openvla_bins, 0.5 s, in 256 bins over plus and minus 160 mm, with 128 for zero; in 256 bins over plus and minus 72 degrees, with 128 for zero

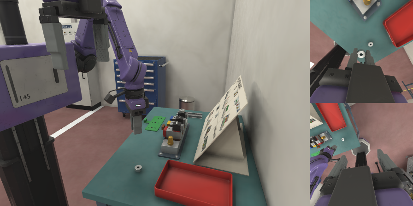R -138 -86 362, 2 94 35, -47 32 -82, 94. L -67 93 677, 2 94 35, 35 32 -88, 25. Base. Camera 468, -2 -94 -35

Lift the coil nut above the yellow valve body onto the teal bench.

128 128 128 128 128 128 255 103 177 124 130 177 146 51 128 128 128
